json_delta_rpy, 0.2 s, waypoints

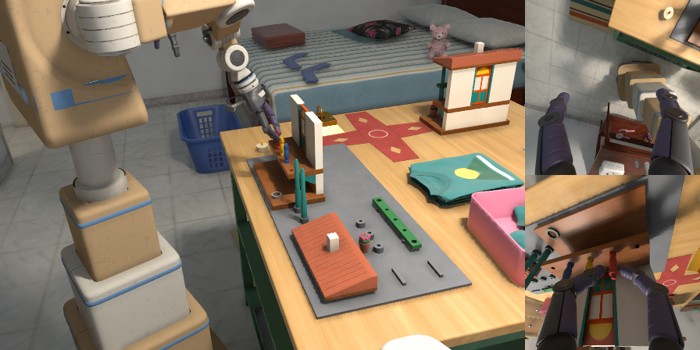R 464 -106 923, 34 -26 -91, 67 74 4, 21, tips 0 -19 146, 0 19 147. L 358 310 1109, 0 0 -100, 0 -100 0, 126, tips 0 75 146, 0 -74 147. Base. Camera -229 -1121 1457, 47 75 -47, 82 -56 -7

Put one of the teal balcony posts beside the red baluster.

{"right": {"position": {"x": -0.2, "y": -0.1, "z": 0.2}, "grip": 0.20, "thumb": {"thumb_x": 0.0, "thumb_y": -2.7, "thumb_z": -0.1}, "index": {"index_x": 0.0, "index_y": 2.1, "index_z": 0.0}}, "left": {"position": {"x": -0.2, "y": 0.2, "z": 0.1}, "rotation": {"roll": 0.1, "pitch": -0.1, "yaw": 0.0}}, "base": {"forward": 0.1, "left": 0.2, "turn_left": 0.0}}
